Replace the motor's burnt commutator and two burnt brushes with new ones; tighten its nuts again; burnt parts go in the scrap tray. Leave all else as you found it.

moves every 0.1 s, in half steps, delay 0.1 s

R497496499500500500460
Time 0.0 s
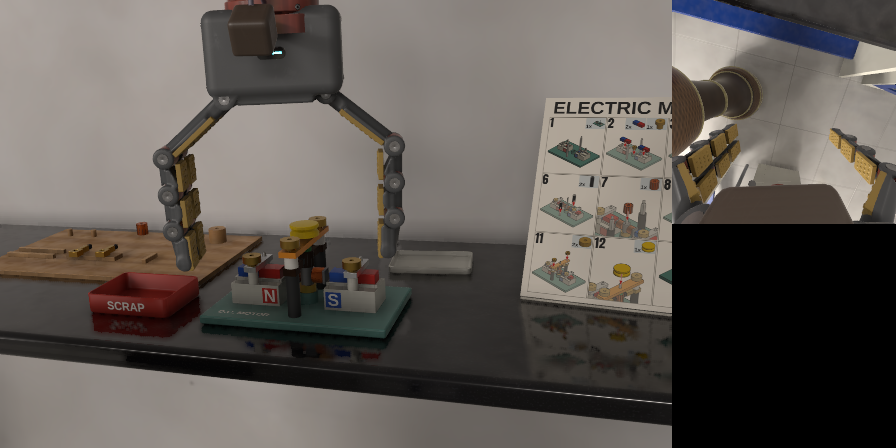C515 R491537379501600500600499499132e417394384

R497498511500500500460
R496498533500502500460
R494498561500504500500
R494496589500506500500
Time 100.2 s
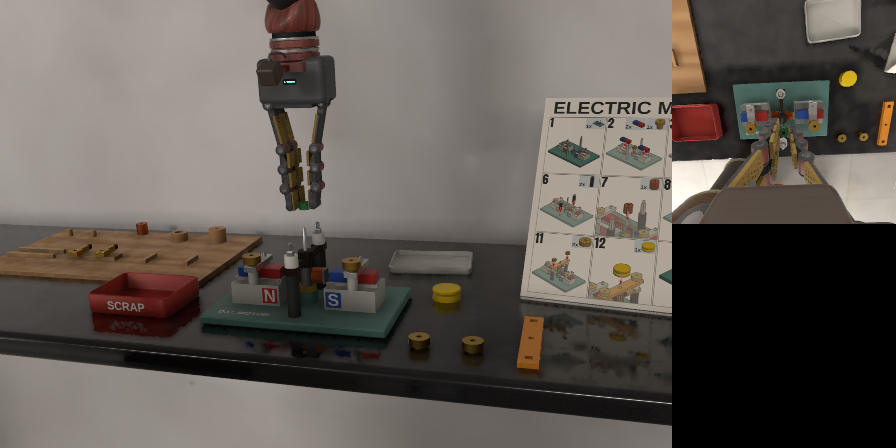C515 R487546488501600501596499471014e423411436

R582502454
R580530455
R567552461
R554564466
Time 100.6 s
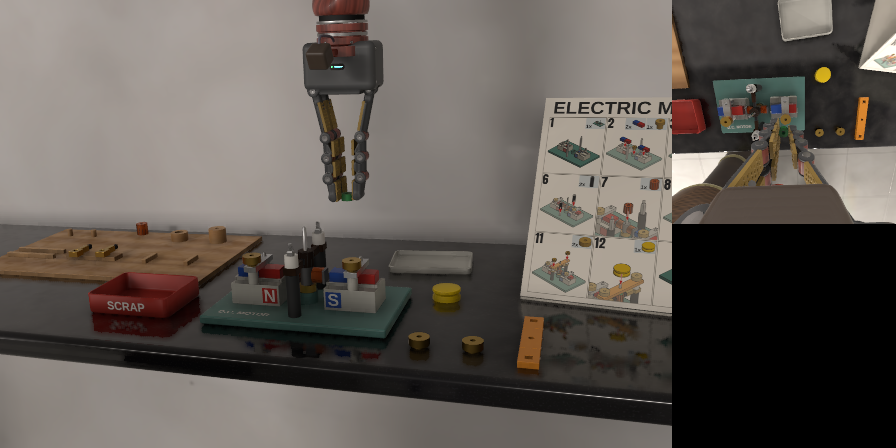C515 R504545480499600500596501471014e432416432

R546574468
R546576471
R547576470
R546576471
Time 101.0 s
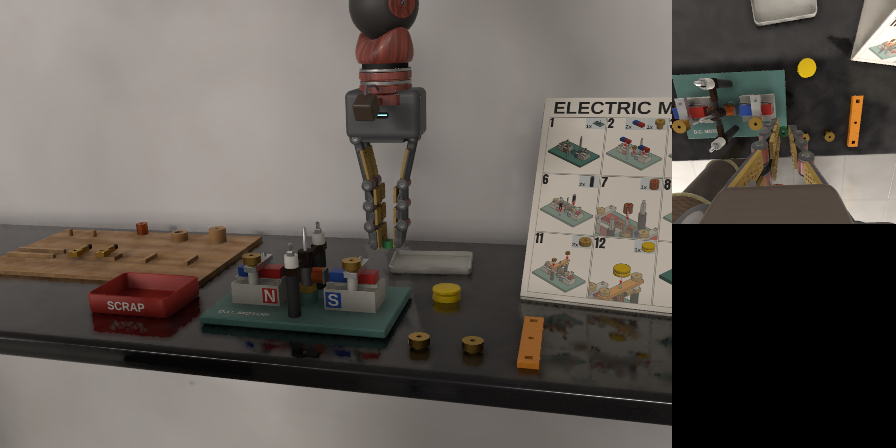C515 R515561473500600500596500471014e443428432

R535574477
R521570485
R509558492
R498546497
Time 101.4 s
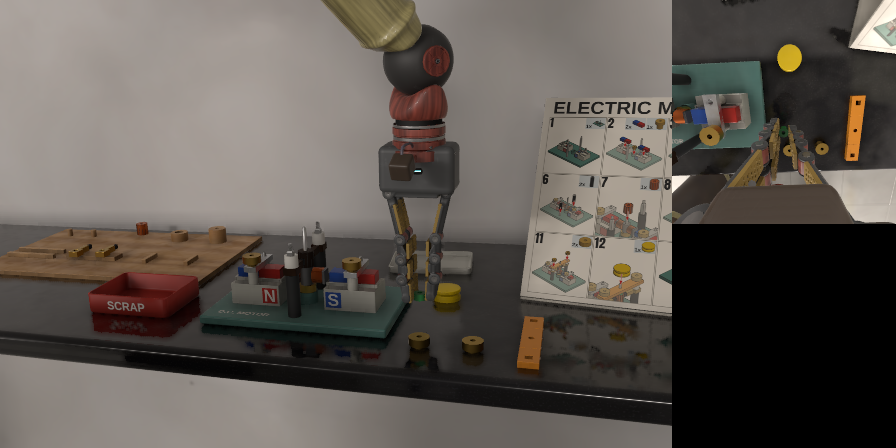C515 R524577469500600500596500471014e451441431

R496530500
R496520498
R498508497
hold
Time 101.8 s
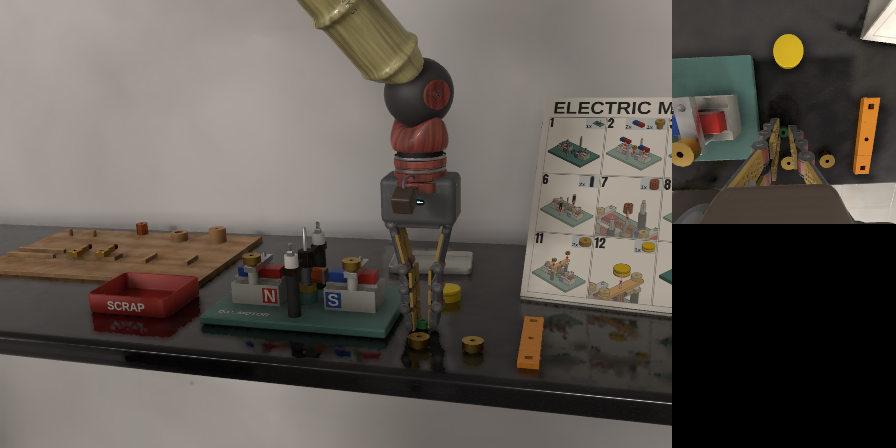C515 R524585469501600500596499471014e453446432

R497498499
R497498499
R497498499500500500515
hold
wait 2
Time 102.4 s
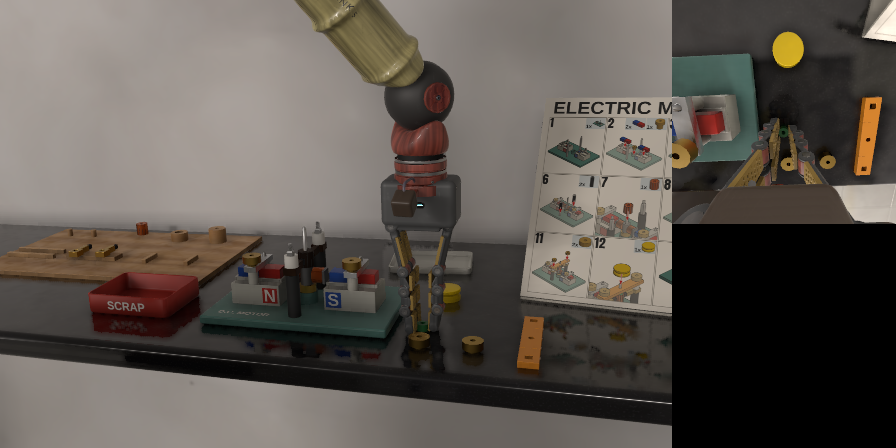C515 R524585469501600500596500471014e453447432

hold
hold
hold
hold
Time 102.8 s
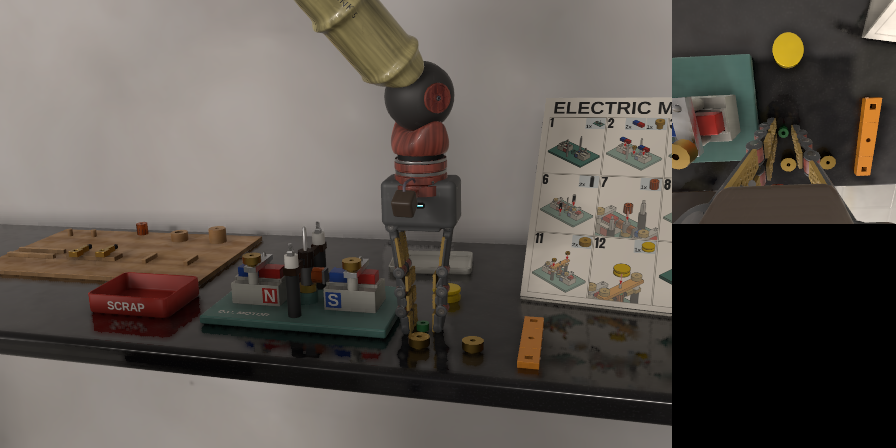C515 R524585469501600500596499471028e453447432

hold
R496484498
R496468498
R496442500
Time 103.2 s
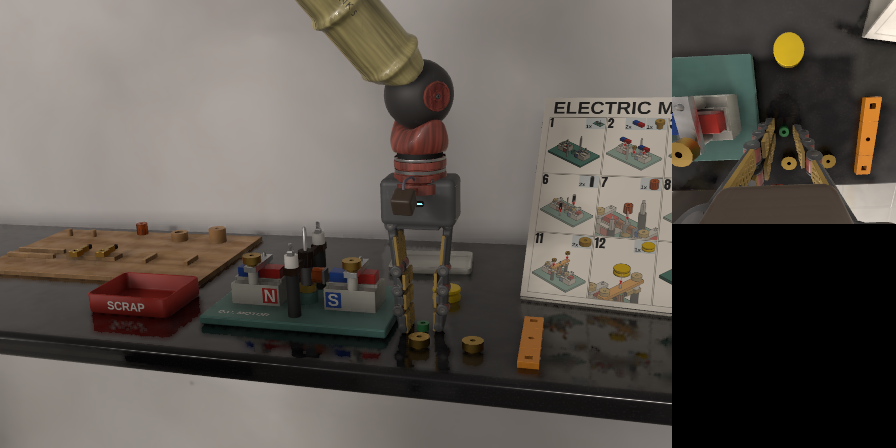C515 R524584469501600500596500471029e453446432

R488426500
R476414502
R458414504
R436424510
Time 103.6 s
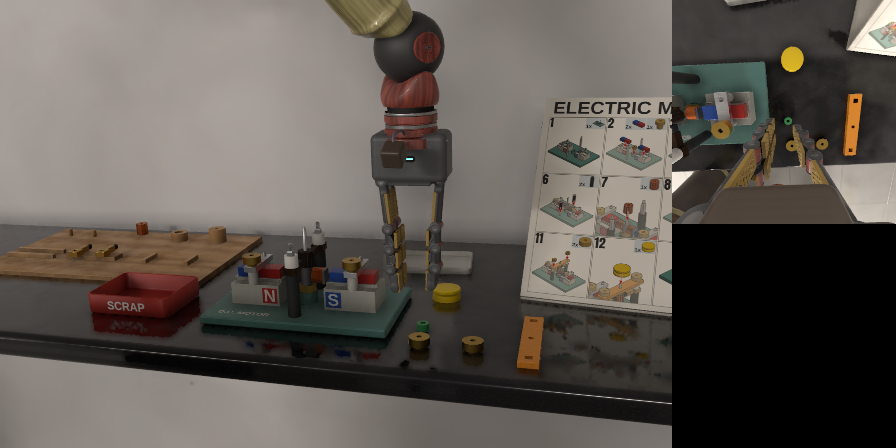C515 R520569469501600500596499471029e448436431

R419438512
R407452515
R404460514
R407464515
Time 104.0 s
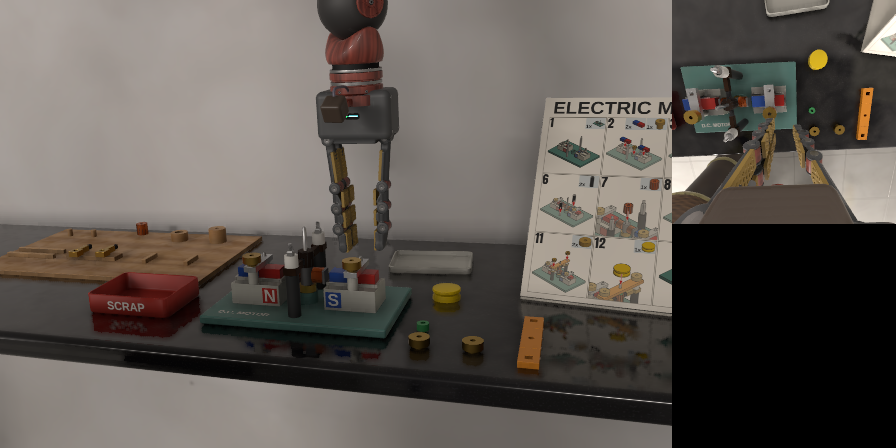C515 R503557472501600500596499471029e436421430

R413470514
R424476512
R436486510
R456494505
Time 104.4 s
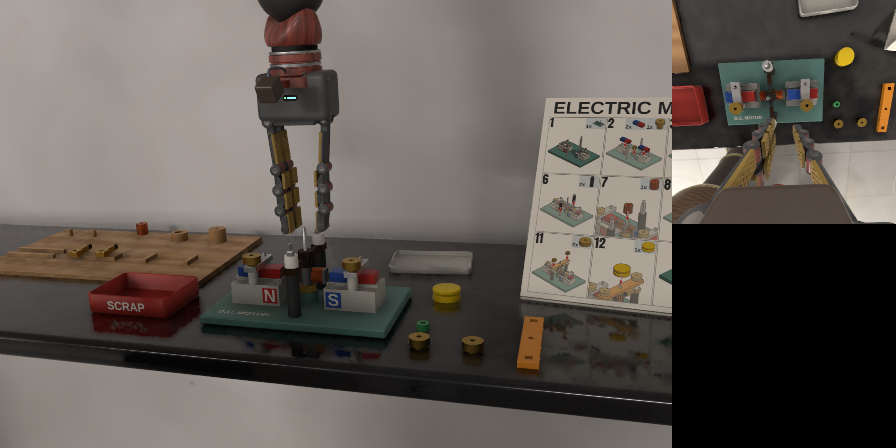C515 R486552475501600500596499471029e425411431

R475502501
R490502499
hold
hold
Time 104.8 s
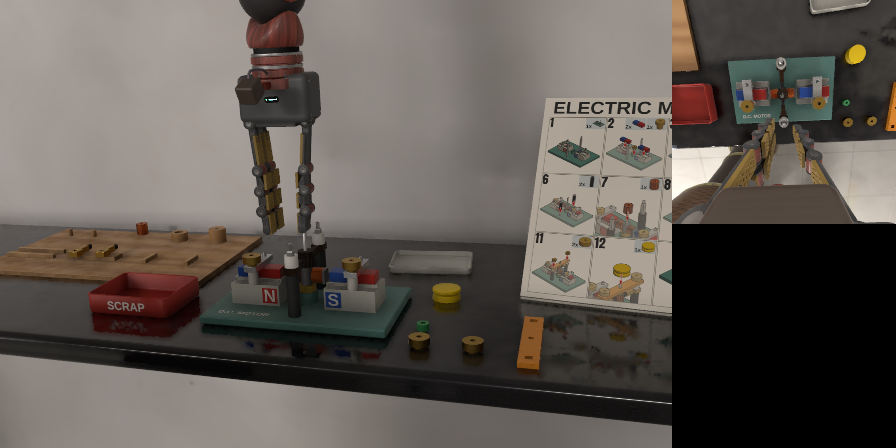C515 R482553476501600500596499471029e422409431

R496496498
hold
hold
R497514499
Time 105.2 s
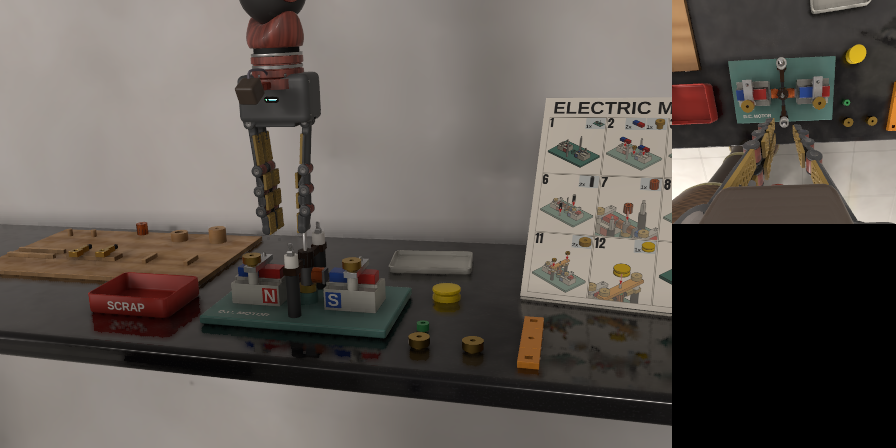C515 R482553476501600500596500471029e422409431

R499530498
R499540498
R500538500
R497530499
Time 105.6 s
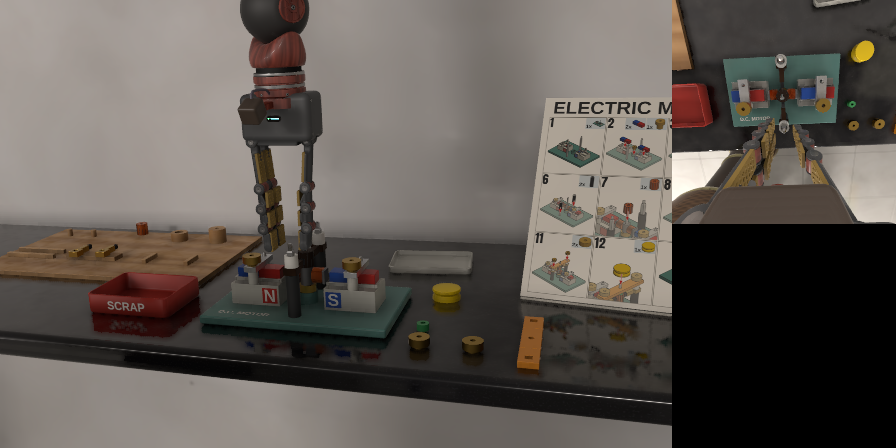C515 R482560476500600500596500471029e424413433

R496522498
R496510498
hold
hold
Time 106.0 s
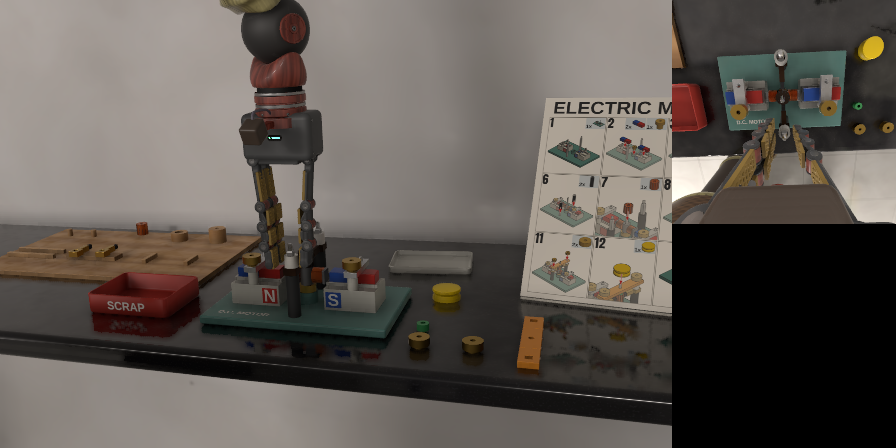C515 R482564476500600500596500471029e426416434

hold
R498496497502500499484
hold
hold
hold
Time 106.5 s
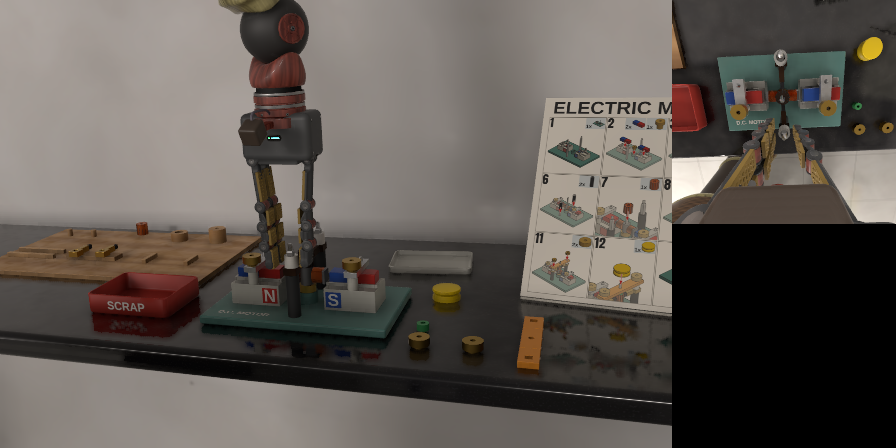C515 R482564476501600501596500471029e426416434

hold
hold
hold
hold
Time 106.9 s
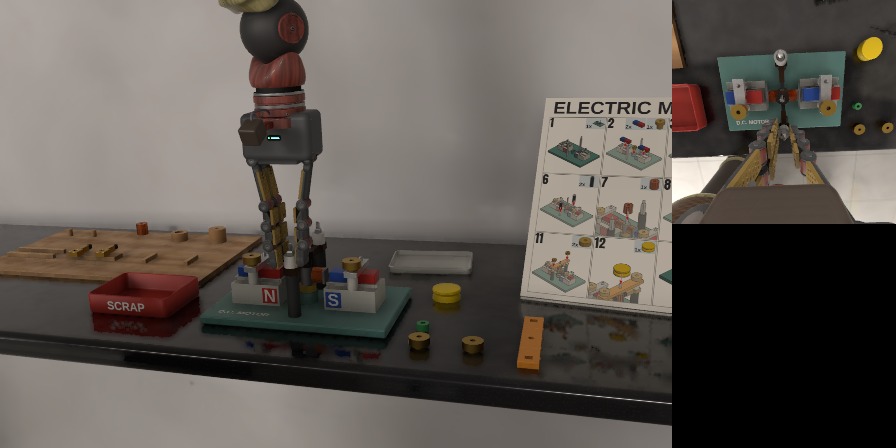C515 R482564476501600501596499471016e426416434

hold
R497496499500500500496
R497488499
R497472499
R497454499
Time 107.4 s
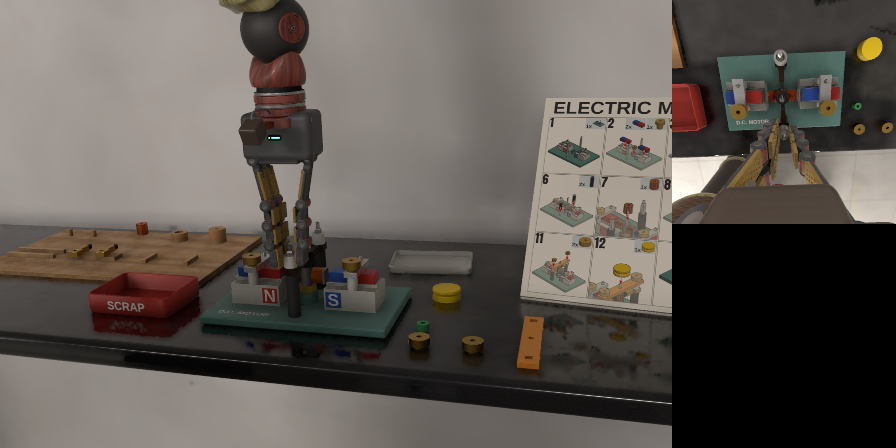C515 R482564476501600501596499471016e426416434

R497442499
R505432497
R518422494
R541428487
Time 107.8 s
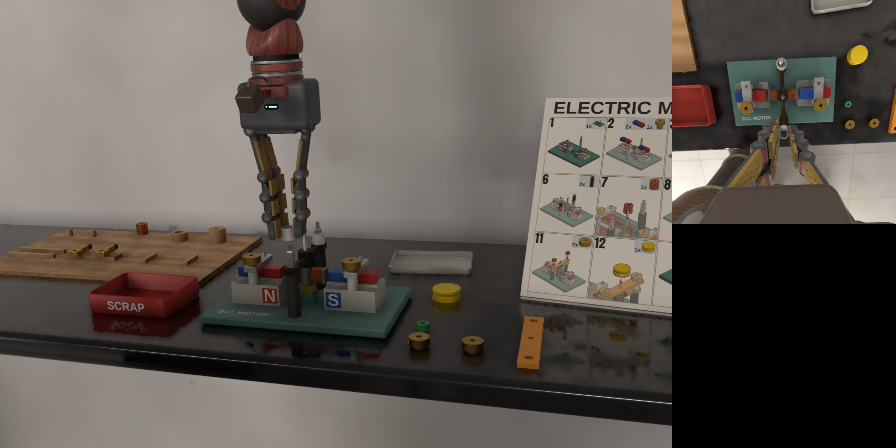C515 R482553476501600501596499471016e422409431

R573444483
R597470476
R609486476
R608500474
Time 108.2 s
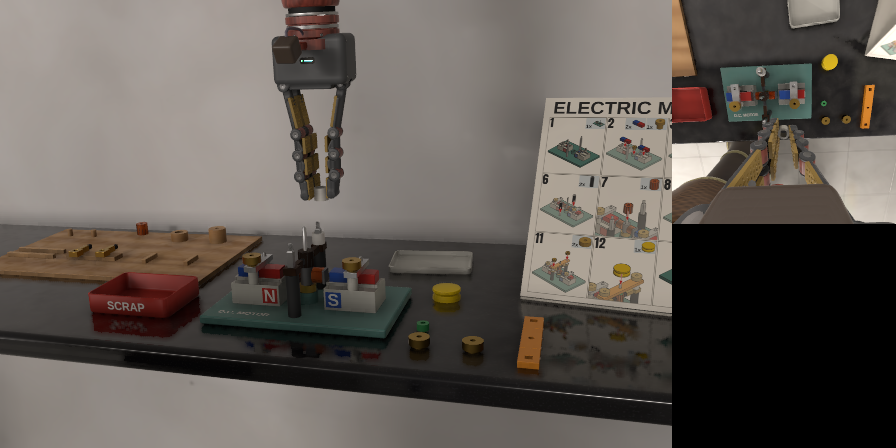C515 R496541473500600501596500471016e426409427

R606506475
R597522476
R585544478
R566570482
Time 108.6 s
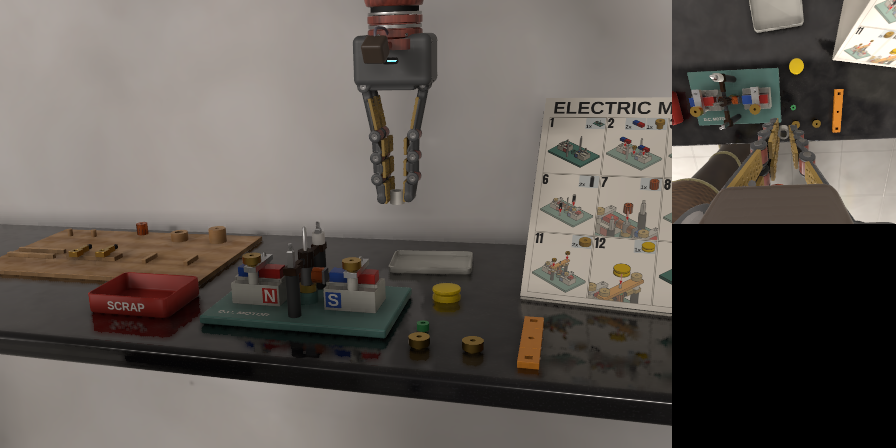C515 R519544469500600501596501471016e440419427

R550584487
R540592488
R535594489
R529590490
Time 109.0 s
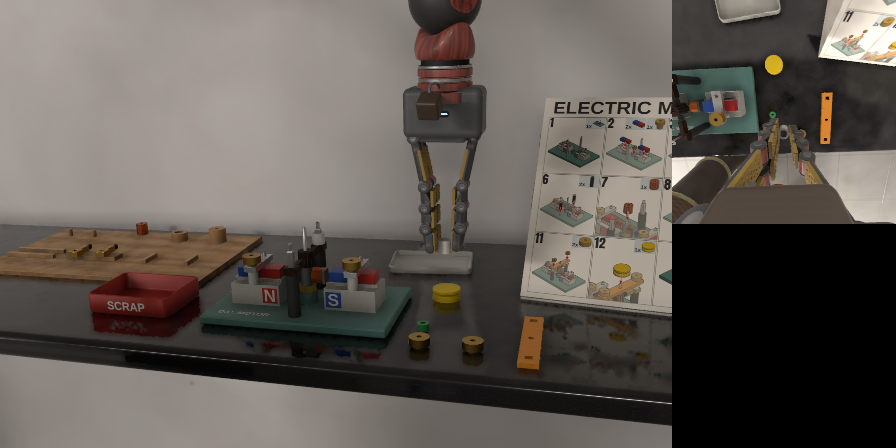C515 R532561466500600500596500471016e451435428

R519582493
R510568497
R501552497
R497534499
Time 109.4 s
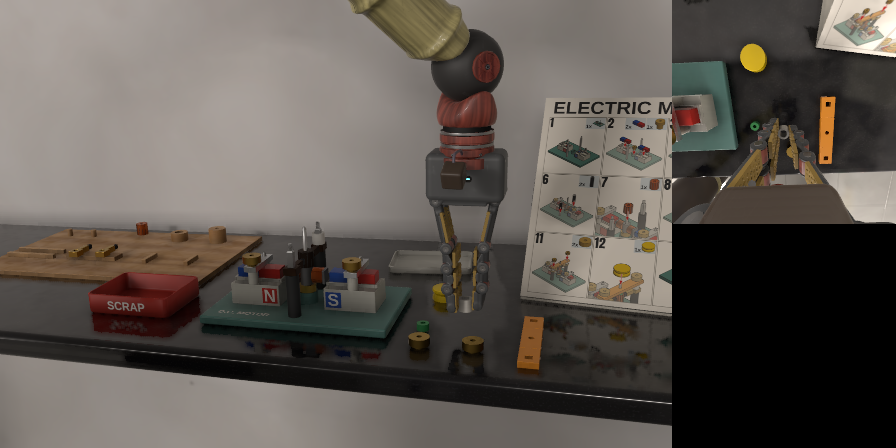C515 R537579465500600500596500471016e457450429

R495522499
R497512499
hold
hold
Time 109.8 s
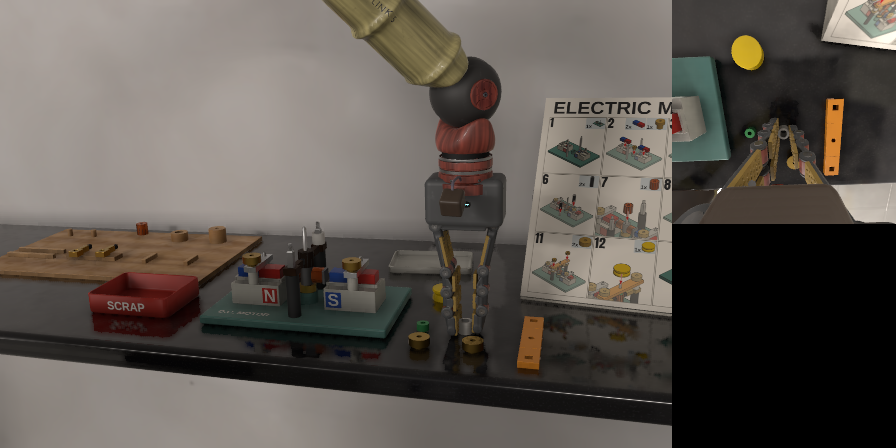C515 R537585465501600501596499471016e458454429

R496500498500500500514
hold
hold
hold
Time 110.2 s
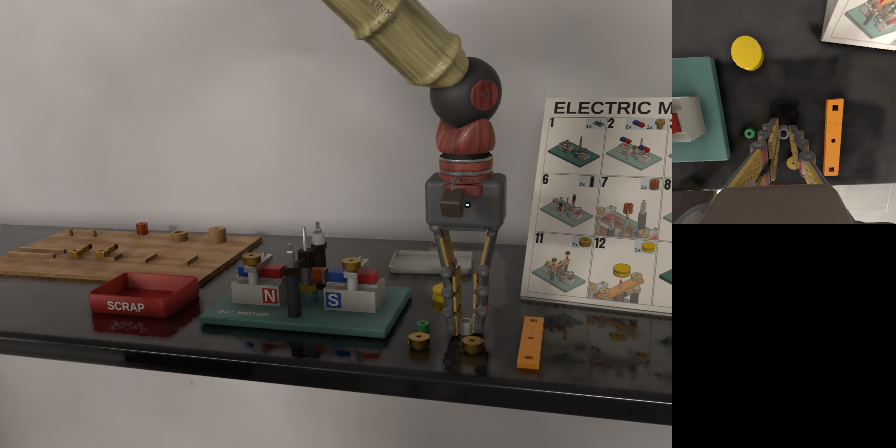C515 R537585465501600501596499471017e458454429

hold
hold
R498492497
R499474498
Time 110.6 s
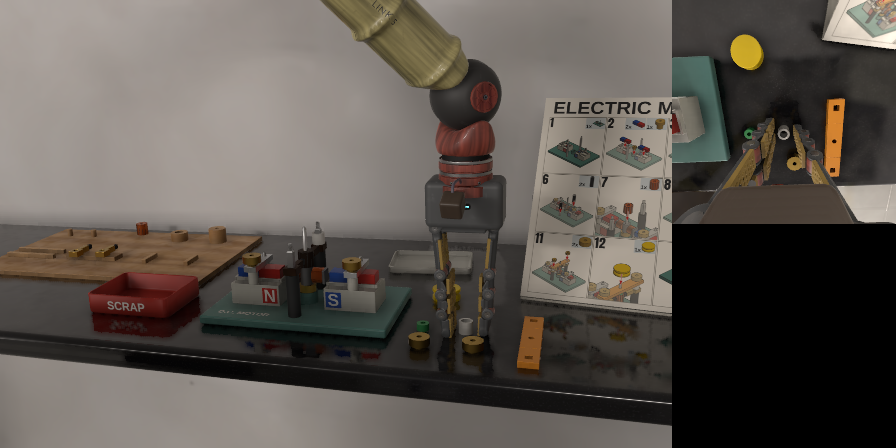C515 R537585465501600501596500471030e458454429

R497452499
R492430502
R483418507
R467416524
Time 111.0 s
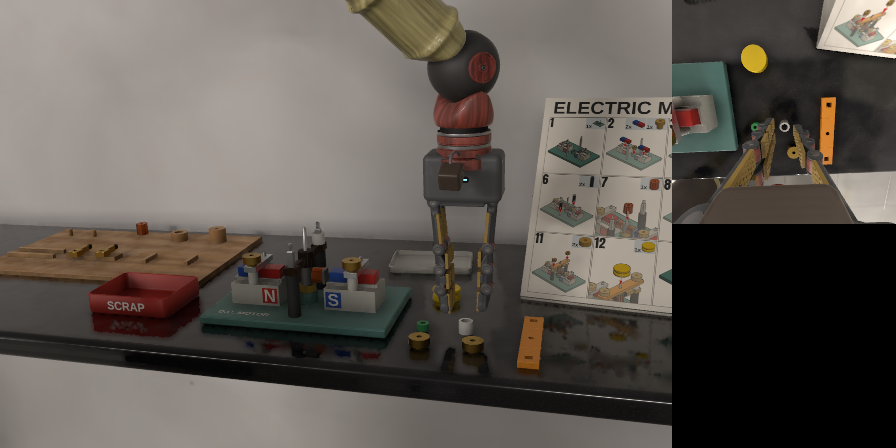C515 R536575465501600501596499471030e457448429

R451422538
R433440551
R422456557
R416468563
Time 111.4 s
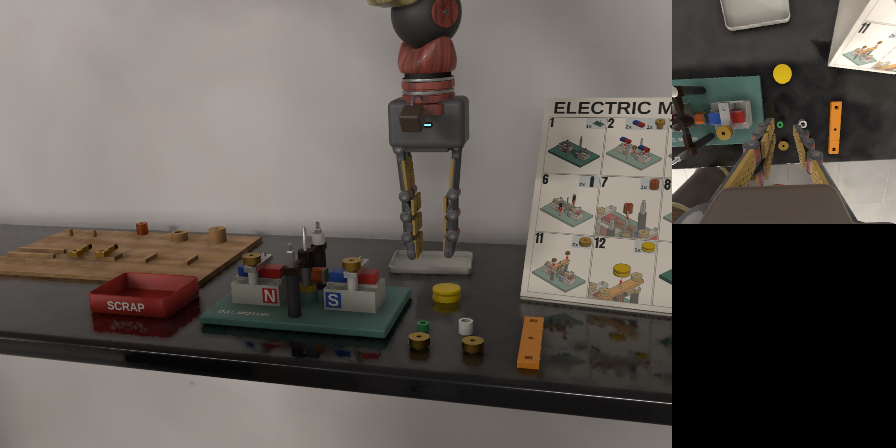C515 R525561474501600501596499471030e448434431

R417470565
R416472563
R415470561
R419472559
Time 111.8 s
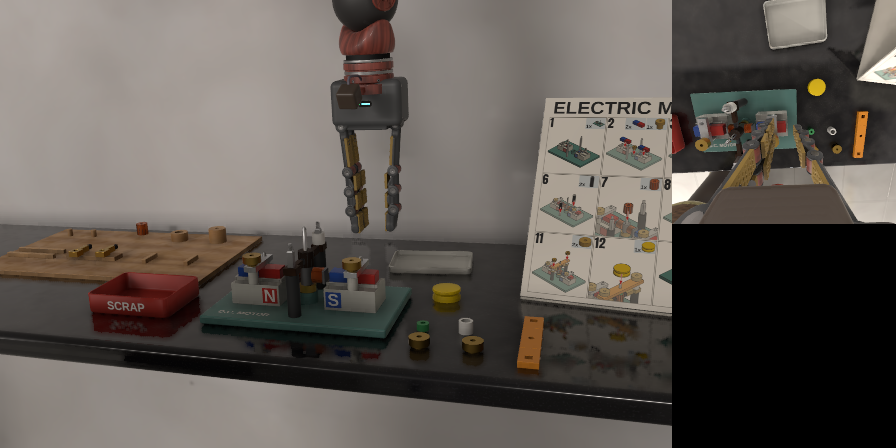C515 R508555488501600501596499471030e438426437

R424476556
R436482549
R449490539
R467498524
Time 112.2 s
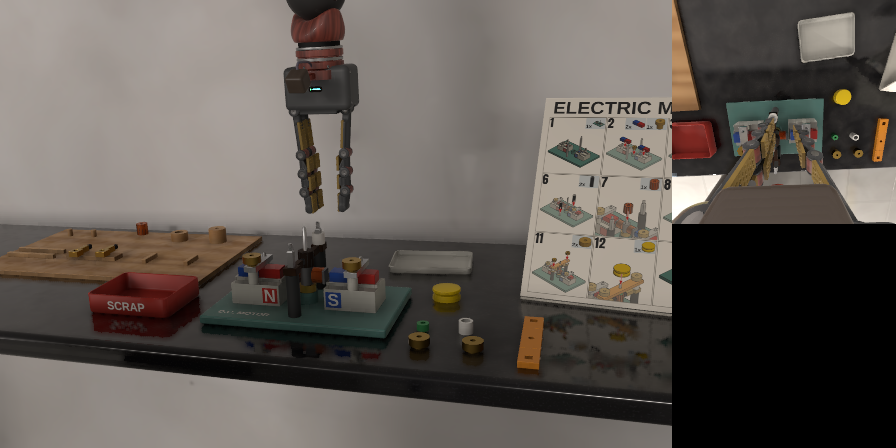C515 R493552500501600500596499471030e429421443

R481506511
R491504501
hold
hold
